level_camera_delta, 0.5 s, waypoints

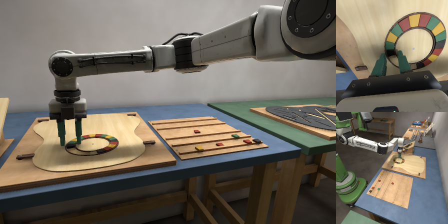R -283 263 595, -1 100 0, 94 1 35, 34. Base. Camera 295, 1 27 96, 100 -4 0

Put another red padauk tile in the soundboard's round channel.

R682475533499558499501 B500500500
